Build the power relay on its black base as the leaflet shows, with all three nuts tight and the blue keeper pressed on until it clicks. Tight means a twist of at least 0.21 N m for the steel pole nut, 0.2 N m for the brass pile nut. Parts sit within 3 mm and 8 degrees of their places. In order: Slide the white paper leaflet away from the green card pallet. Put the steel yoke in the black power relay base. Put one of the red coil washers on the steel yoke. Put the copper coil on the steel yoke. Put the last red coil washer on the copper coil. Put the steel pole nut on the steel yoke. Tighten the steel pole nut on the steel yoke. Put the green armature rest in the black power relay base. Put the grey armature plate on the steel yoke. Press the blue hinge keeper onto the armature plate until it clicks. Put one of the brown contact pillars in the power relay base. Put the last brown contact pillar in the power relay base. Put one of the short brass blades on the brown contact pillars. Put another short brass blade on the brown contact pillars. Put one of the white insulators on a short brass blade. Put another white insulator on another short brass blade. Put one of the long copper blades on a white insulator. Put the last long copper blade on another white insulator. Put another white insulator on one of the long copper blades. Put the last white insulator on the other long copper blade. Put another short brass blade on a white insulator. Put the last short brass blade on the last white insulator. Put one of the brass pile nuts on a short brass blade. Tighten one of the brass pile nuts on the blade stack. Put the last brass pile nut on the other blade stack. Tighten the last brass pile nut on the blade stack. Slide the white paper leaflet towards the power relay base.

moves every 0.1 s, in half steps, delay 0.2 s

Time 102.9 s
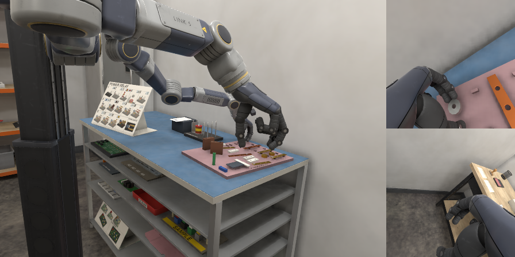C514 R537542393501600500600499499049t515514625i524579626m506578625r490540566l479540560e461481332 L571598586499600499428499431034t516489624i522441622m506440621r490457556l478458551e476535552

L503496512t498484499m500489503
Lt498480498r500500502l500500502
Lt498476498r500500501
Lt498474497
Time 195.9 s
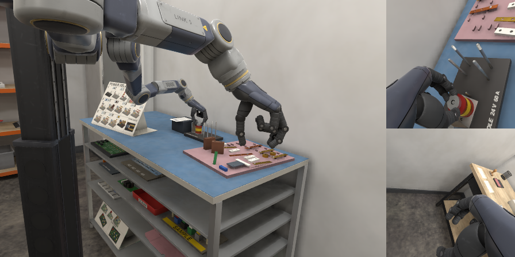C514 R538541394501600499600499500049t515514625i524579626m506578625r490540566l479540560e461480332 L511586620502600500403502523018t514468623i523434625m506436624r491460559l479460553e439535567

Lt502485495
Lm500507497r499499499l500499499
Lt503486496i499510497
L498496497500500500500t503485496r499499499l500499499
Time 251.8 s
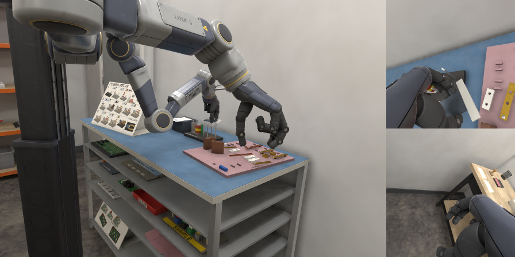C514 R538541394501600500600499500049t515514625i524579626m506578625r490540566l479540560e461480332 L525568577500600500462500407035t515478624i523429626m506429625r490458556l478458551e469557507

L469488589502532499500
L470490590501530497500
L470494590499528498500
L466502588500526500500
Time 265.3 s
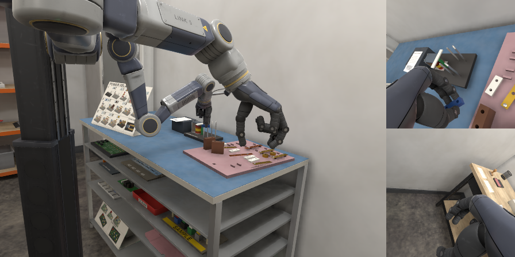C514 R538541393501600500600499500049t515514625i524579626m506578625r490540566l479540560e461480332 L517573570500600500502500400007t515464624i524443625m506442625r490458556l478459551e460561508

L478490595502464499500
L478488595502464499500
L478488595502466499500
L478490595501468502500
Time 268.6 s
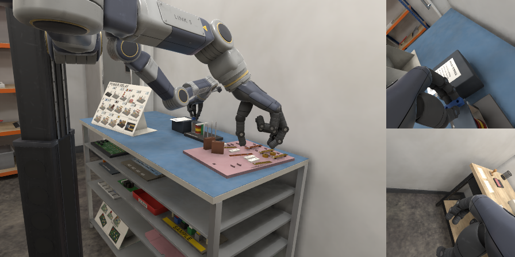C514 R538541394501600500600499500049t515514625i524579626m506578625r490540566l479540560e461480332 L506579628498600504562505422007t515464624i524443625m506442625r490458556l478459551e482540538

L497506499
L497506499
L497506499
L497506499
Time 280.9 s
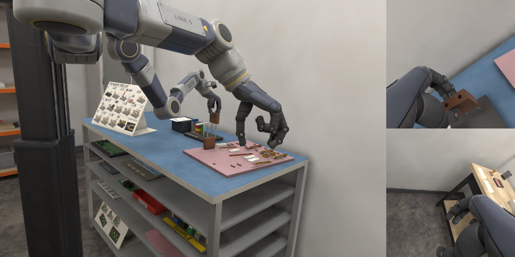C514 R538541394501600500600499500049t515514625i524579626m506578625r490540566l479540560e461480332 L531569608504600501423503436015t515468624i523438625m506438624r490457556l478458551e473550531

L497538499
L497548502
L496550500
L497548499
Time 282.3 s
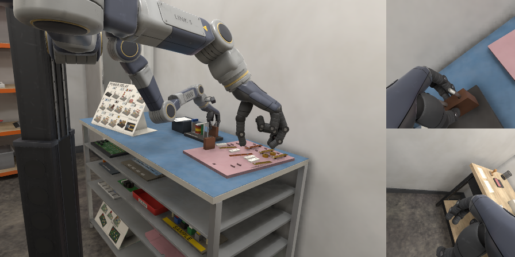C514 R538541394501600500600499500049t515514625i524579626m506578625r490540566l479540560e461480332 L530588608504600501423503436018t515469624i524436625m506436625r490457556l478458551e469554528

Lt500504500i500496500m500496500
Lt500505500i500495500m500495500r500501502l500501501
Li500497500m500497500r500501504l501503503
Li500498500m500498500l500502505
L499494498t500502500r500501507
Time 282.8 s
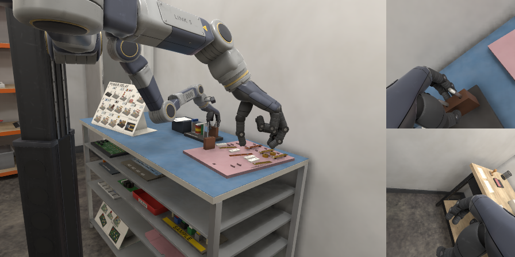C514 R537541394501600500600499500049t515514625i524579626m506578625r490540566l479540560e461480332 L530588608504600501423503436026t514473624i524432625m506432625r490458557l478459551e469554528

L499476498r500501505l500500502
L501454497500504500500r500501505l501500502
L507434488500522500500t501500500r500500502
L518422476500540500500
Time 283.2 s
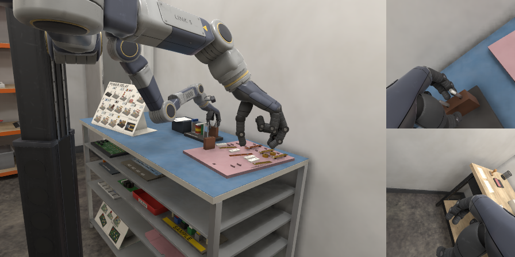C514 R538541394501600500600499500049t515514625i524579626m506578625r490540566l479540560e461480332 L531584608504600501423503437030t514475624i524431625m506431625r490459564l478461556e470553529

L537434457498554501500r500500501l500500502
L555458441498562501500
L558480435501564502500l500500502
L553492431501564502500
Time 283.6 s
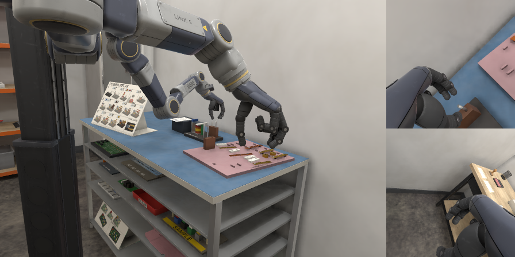C514 R537541394501600500600499500049t515514625i524579626m506578625r490540566l479540560e461480332 L537570601503600499406503465030t515476624i524431625m506431625r490459566l479461558e475548534

L534496426498564501500
L513498423498564501500
L484498423500564500500
L460496426500564500500e496508490
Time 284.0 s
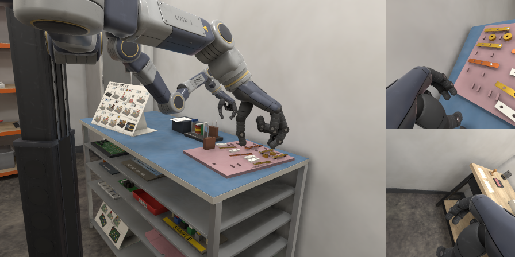C514 R538541394501600500600499500049t515514625i524579626m506578625r490540566l479540560e461480332 L547568585501600499401501514030t515475624i524431625m506431625r490460566l479461559e478545536

L441498433500564500500
L432506439500564500500
L433524448499556503500
L443538458499548503500
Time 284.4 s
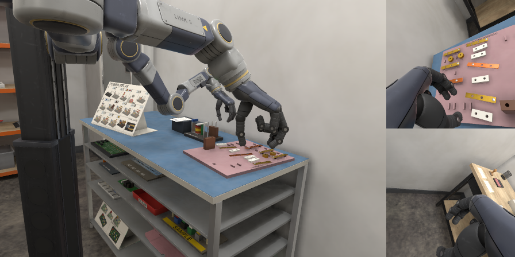C514 R537541394501600500600499500049t515514625i524579626m506578625r490540566l479540560e461480332 L536569568501600500424501565030t515475624i524431625m506431625r490460566l479461559e475548534

L462542474498534501500
L482538490498520501500
L493522497499510503500
L497506499
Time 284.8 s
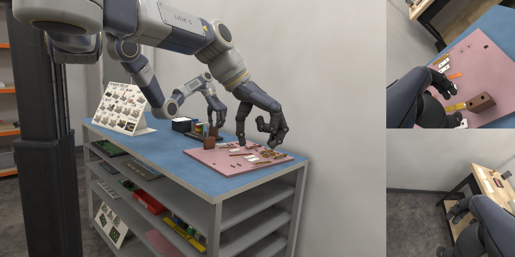C514 R537541394501600500600499500049t515514625i524579626m506578625r490540566l479540560e461480332 L528576562500600500443500582030t515475624i524431625m506431625r490460566l479461559e470551532

L497500499500500500500
hold
L496500498
L492510491500498500500
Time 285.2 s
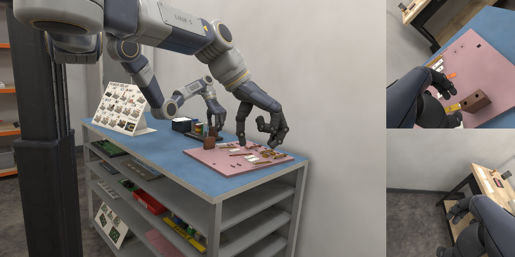C514 R538541394501600500600499500049t515514625i524579626m506578625r490540566l479540560e461480332 L527578561499600500446500584030t515475624i524431625m506431625r490460566l479461559e470551532

L485524481
L483534480500498500500
L483538485
L489534490
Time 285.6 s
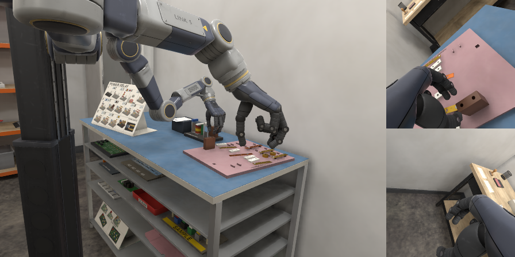C514 R538541394501600500600499500049t515514625i524579626m506578625r490540566l479540560e461480332 L525582559499600500445500584030t515475624i524431625m506431625r490460566l479461559e467555529

L493528497
L498516501
L498506501500498500500
hold
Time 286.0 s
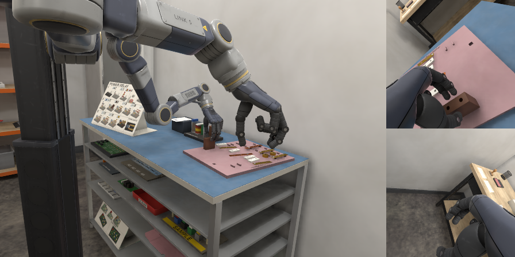C514 R538541394501600500600499500049t515514625i524579626m506578625r490540566l479540560e461480332 L524589557499600500445500583030t515475624i524431625m506431625r490460566l479461559e464556527

L497498499
Lt500497500i500504500m500504500
Lt500496500i500505500m500505500
Li500505500
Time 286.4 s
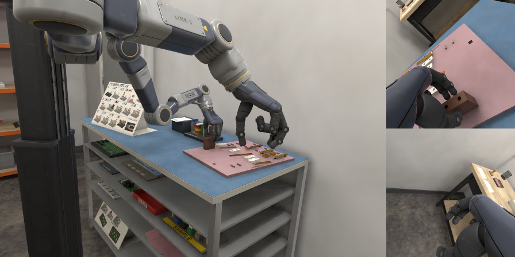C514 R538541394501600500600499500049t515514625i524579626m506578625r490540566l479540560e461480332 L524589557499600500444500583030t515475624i524431625m506431625r490460566l479461559e464556527

Lt500496500i500505500m500505500
Li500505500m500505500
Lt500497500i500505500m500505500
Lt500501500i500501500m501500500
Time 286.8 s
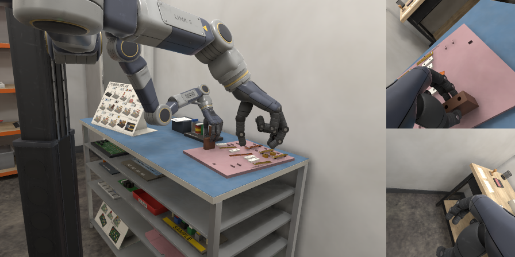C514 R538541394501600500600499500049t515514625i524579626m506578625r490540566l479540560e461480332 L524589557499600500444500583019t515471624i524437626m506437625r490460566l479461559e464556527

Lt500493499i499503499m500502499r500500499l500500499
L498500501t501486496i499505498m500505497r500500497l501500497
Lt502482494i499508497m499507496
Lt502484495r500500497
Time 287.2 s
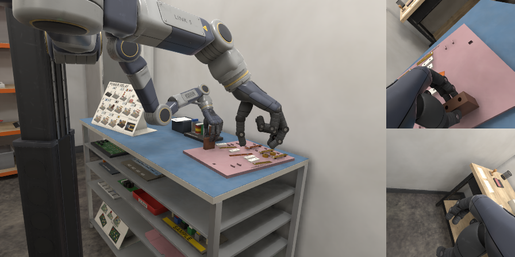C514 R538541394501600500600499500049t515514625i524579626m506578625r490540566l479540560e461480332 L524589557499600500444500583017t515471624i523439626m506438625r490460566l478461559e464556527

Lt501484495i499509497m500509497r500500497l501499498
Ll501500498
L499496498r500500497l500500498
L497476499500496500500r500500497l500500498
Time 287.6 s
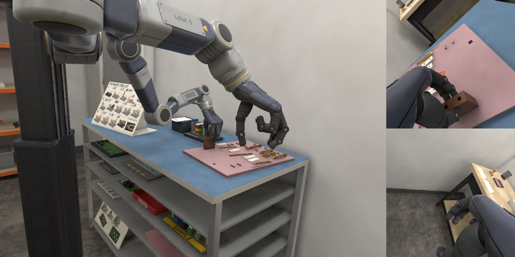C514 R538541394501600500600499500049t515514625i524579626m506578625r490540566l479540560e461480332 L524589557499600500444500583015t515469624i524439625m507439625r490460561l480460555e464556527

L498454504500488500500
L496442512501472497500r500499497l500499498
L494440520501456497500
L495446529500448500500
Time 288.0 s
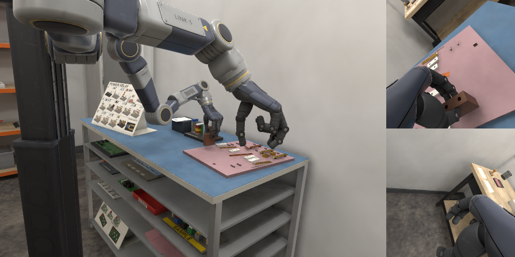C514 R538541394501600500600499500049t515514625i524579626m506578625r490540566l479540560e461480332 L524581559500600500435500576015t515469624i524439625m507439625r490460559l479460553e465556527

L497454535498446501500t502483495r500499498l500499499
L496460538500448500500
L493466538500448500500
L493470540500448500500r499499499l500499499
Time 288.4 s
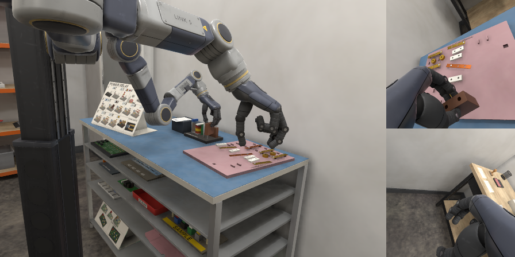C514 R537541394501600500600499500049t515514625i524579626m506578625r490540566l479540560e461480332 L523570566500600500410500544015t515469624i524439625m507439625r490458556l478459551e465556526

L492472543502448499500
L492474543502448499500
L492476543501448502500
L493476545501448502500
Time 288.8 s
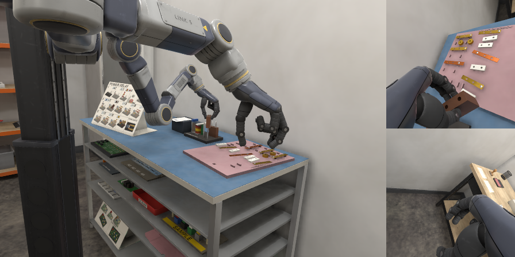C514 R538541394501600500600499500049t515514625i524579626m506578625r490540566l479540560e461480332 L522564577500600500400500500015t516469624i524439625m507439625r490458556l478458551e465556526

L492476548500448500500
L492478550502448499500
L491480553502448499500
L489490557500448500500
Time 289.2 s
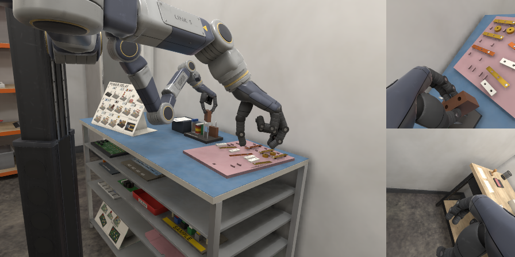C514 R538541394501600500600499500049t515514625i524579626m506578625r490540566l479540560e461480332 L521560586500600500406500465015t516469624i524439625m507439625r490458556l478458551e468555527

L491502556501454502500
L494516539503472501500
L496526519502490499500
L494520506500498500500
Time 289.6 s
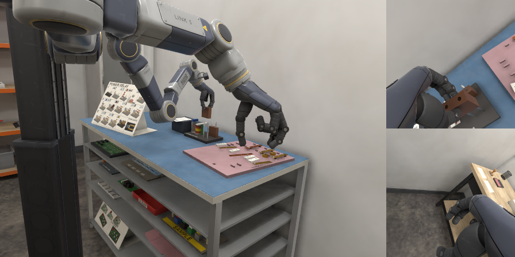C514 R538541394501600500600499500049t515514625i524579626m506578625r490540566l479540560e461480332 L520560597500600500422500437015t516469624i524439625m507439625r490458556l478458551e470554528

hold
hold
hold
L502500499503500501500
L506502498
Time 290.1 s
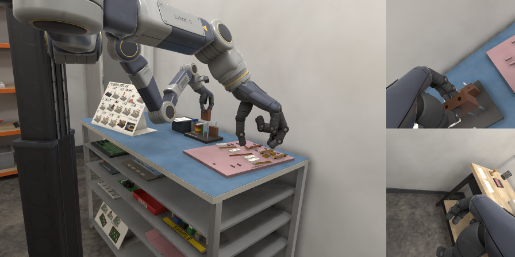C514 R537541394501600500600499500049t515514625i524579626m506578625r490540566l479540560e461480332 L519563598500600500423500436015t516469624i524439625m507439625r490458556l478458551e469554527

L504502500
L500502500
hold
hold
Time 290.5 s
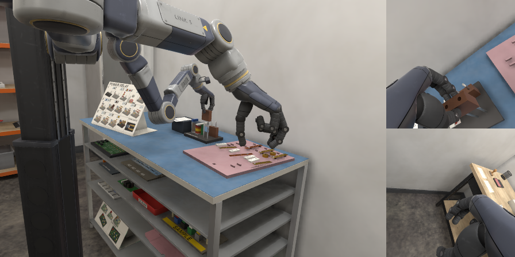C514 R538541394501600500600499500049t515514625i524579626m506578625r490540566l479540560e461480332 L520563598500600501423501436015t516469624i524439625m507439625r490458556l478458551e469554527

hold
L496500500500498500500t503483495m499509496r500499500
L496504500
L497506502499498498500
L498508501
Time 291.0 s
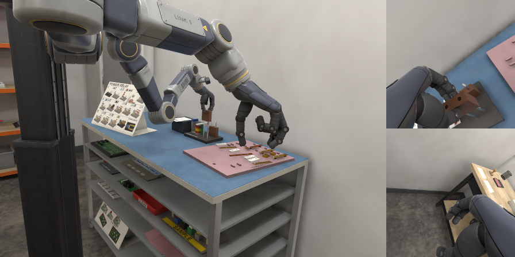C514 R538541394501600500600499500049t515514625i524579626m506578625r490540566l479540560e461480332 L520564598500600501424501435015t516469624i524439625m507439625r490457556l478458551e468555526

L498508501
L497508499
L497508499
L498508501
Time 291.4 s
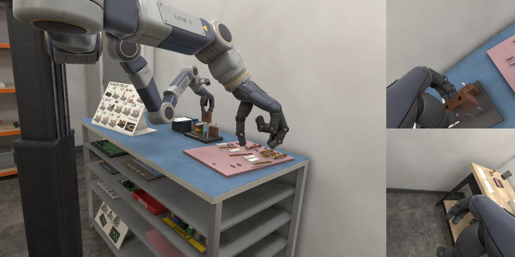C514 R538541394501600500600499500049t515514625i524579626m506578625r490540566l479540560e461480332 L520566599500600501424501435015t517469624i524439625m507440625r490457556l478458551e467555526

L497506499
L497506499
L499504498
L499502498
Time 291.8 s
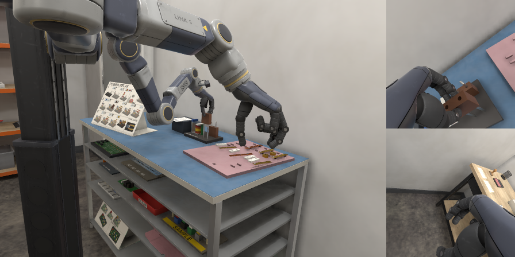C514 R538541394501600500600499500049t515514625i524579626m506578625r490540566l479540560e461480332 L520568599500600501424501435015t517469624i524439625m507440625r490457556l478458551e467556525

hold
hold
hold
L497518499
L497536499
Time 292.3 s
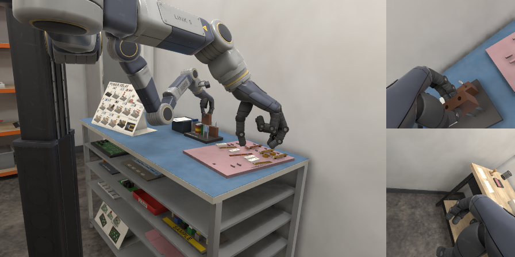C514 R538541394501600500600499500049t515514625i524579626m506578625r490540566l479540560e461480332 L520568599500600501424501435015t517469624i524439625m507440625r490457556l478458551e467556525

L498554497
L498556497
L496552498
L494550499
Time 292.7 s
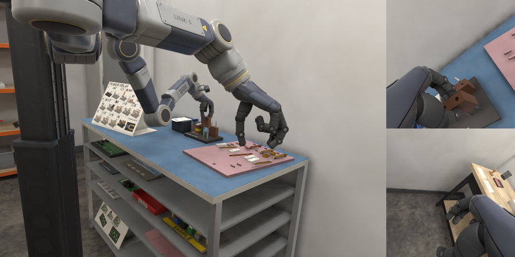C514 R538541394500600500600500500049t515514625i524579626m506578625r490540566l479540560e461480332 L520578598500600501424501435015t516469624i524439625m507440625r490457556l478458551e463558522

L494540499t501483494m499508497
L494528499
L496516500
hold
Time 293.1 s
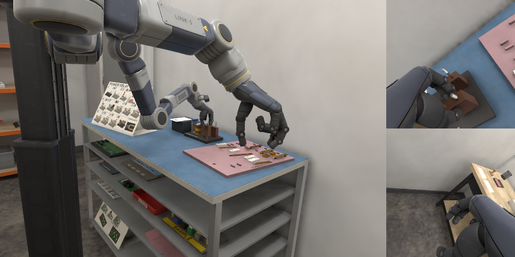C514 R538541394501600500600499499049t515514625i524579626m506578625r490540566l479540560e461480332 L520587598500600501424501435015t516469624i524439625m506439625r490457556l478458551e460560520

hold
hold
L496498500t500491498i499504499m500504499
Lt500500501i500501500m500501500
Lt500502500i500499500m500499500
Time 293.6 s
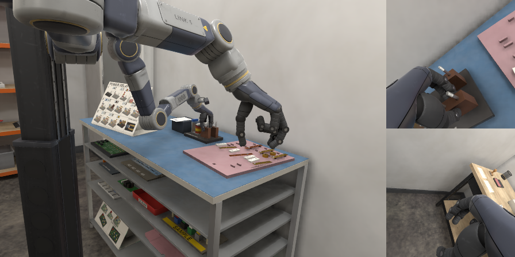C514 R538541394501600500600499500049t515514625i524579626m506578625r490540566l479540560e461480332 L520588598500600501424501435016t516469624i524439626m506439625r490457556l478458551e460560520

L496498500t500503500i500497500m500497500
Lt500503499i500496499m500496499
Lt500505500i500493500m500494500r500501502l500501501
L500498500t500503500r500503504l501503503
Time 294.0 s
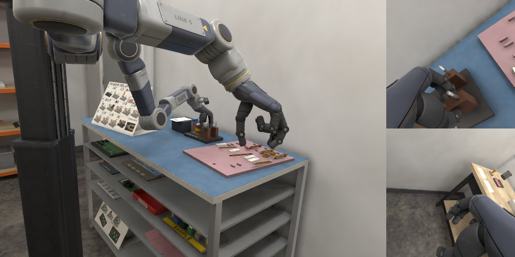C514 R538541394501600500600499500049t515514625i524579626m506578625r490540566l479540560e461480332 L520588598500600501424501435021t516472624i524436626m506436625r490457556l478458551e460560520

Lt499502500r500501505l500501504
L500494500r500501503l501502505
L497476499i499500500m500499500r500499504l501501506
L497458499500496500500r500499504l501501504
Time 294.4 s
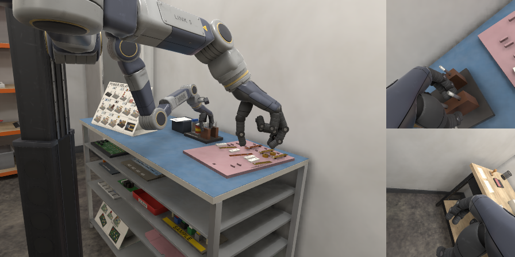C514 R538541394501600500600499500049t515514625i524579626m506578625r490540566l479540560e461480332 L520587598500600501424501435029t515475624i524430626m506431625r490459560l478460555e460560520

L500444500500476500500r500499503
L504440500500454500500r500500502l500500501
L510446501500442500500l500500501e540484491
L517454501500438500500r500501501
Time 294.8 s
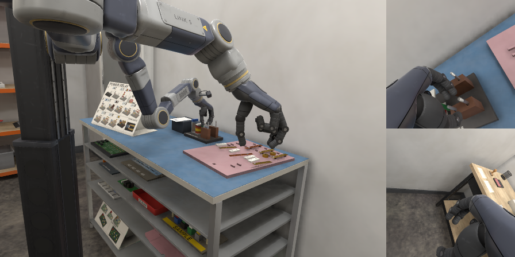C514 R537541394501600500600499500049t515514625i524579626m506578625r490540566l479540560e461480332 L520576598500600501437501422030t515475624i523430626m506431625r490458564l479461559e464558521

L525464503500436500500r500501501
L534474505500436500500
L539484506500438500500r500501501
L542492506500438500500
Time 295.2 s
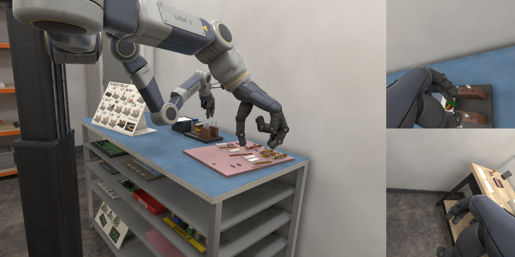C514 R538541394501600500600499500049t515514625i524579626m506578625r490540566l479540560e461480332 L526568599500600501481501402030t515475624i523430626m506431625r490459565l479461559e475552520

L545498507500438500500
L546502506499440498500
L539508506499448498500
L528514506500462500500
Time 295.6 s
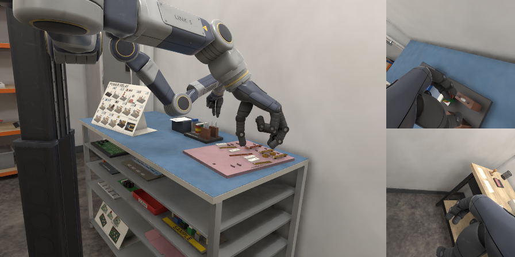C514 R538541394501600500600499500049t515514625i524579626m506578625r490540566l479540560e461480332 L537568600500600500528500404030t515475624i523430626m506431625r490460566l479461559e488541523

L514510503500480500500
hold
hold
hold
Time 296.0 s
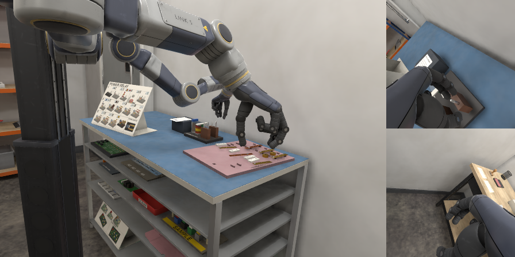C514 R538541394501600500600499500049t515514625i524579626m506578625r490540566l479540560e461480332 L541570601500600500545500411030t515475624i523430626m506431625r490460566l479461559e493534527

B501499499
B506493492
B514482479
B523469466
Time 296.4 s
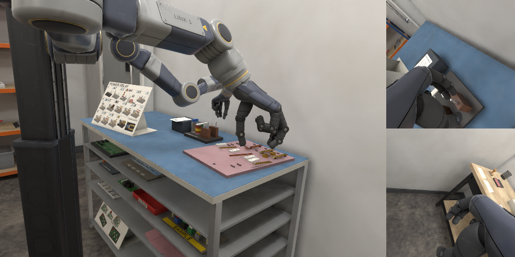C514 R537541392501600499600499499049t515514625i524579626m506578625r490540566l479540560e461480331 L543570599500600500544499410030t515475624i523430626m506431625r490460566l479461559e494534525

L506494484503500501500 B529461457
B530459454
L498496494 B528462457
B522470467
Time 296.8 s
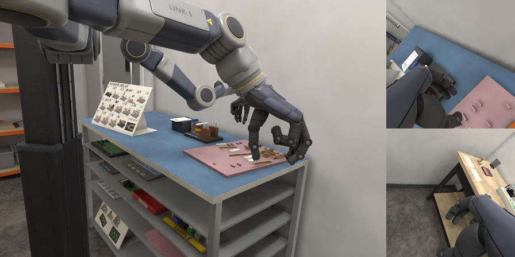C514 R541542360500600500599500486049t515514625i524579626m506578625r490540566l479540560e456481310 L572570565500600500532500405030t515475624i523430626m506431625r490460566l479461559e514534498

B513482480
hold
hold
hold
